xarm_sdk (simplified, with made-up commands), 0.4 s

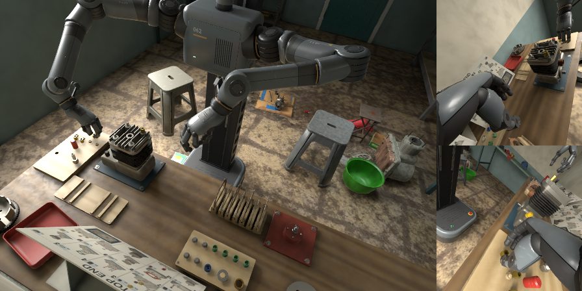R 492 -358 32, 0 0 -100, -1 100 0, 22, tips 17 28 124, 25 66 125, 6 66 124, -13 40 67. L 505 144 243, 0 0 -100, -83 56 0, 47, tips 17 -15 124, 26 -78 125, 6 -78 125, -13 -40 66. Base. Camera 1014 399 832, -65 -24 -72, -43 90 9
right.set_servo_cartesian([492.4, -357.7, 31.9, -179.9, -0.1, -179.5])
right.set_gripper_position(192)
right.move_thumb(17.0, 27.7, 123.6)
right.move_index(25.2, 65.6, 124.8)
right.move_middle(5.6, 66.1, 124.4)
right.move_ring(-13.1, 40.0, 67.0)
left.set_servo_cartesian([504.7, 144.2, 243.4, 179.9, -0.1, -124.4])
left.set_gripper_position(418)
left.move_thumb(16.5, -14.7, 123.6)
left.move_index(26.4, -78.5, 124.9)
left.move_middle(5.6, -78.4, 124.8)
left.move_ring(-13.1, -40.1, 66.2)
base.move(0.0, 0.0, 0.0)

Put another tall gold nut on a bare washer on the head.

right.set_servo_cartesian([492.0, -358.0, 19.3, -179.9, 0.0, -179.5])
right.set_gripper_position(195)
right.move_thumb(17.1, 27.7, 123.6)
right.move_index(25.6, 66.2, 124.7)
right.move_middle(5.6, 65.9, 124.3)
right.move_ring(-13.3, 40.3, 66.6)
left.set_servo_cartesian([505.1, 144.2, 243.3, 179.9, -0.1, -124.4])
left.set_gripper_position(420)
left.move_thumb(16.4, -14.9, 123.6)
left.move_index(26.3, -79.2, 125.0)
left.move_middle(5.6, -78.7, 124.8)
left.move_ring(-13.4, -40.0, 65.5)
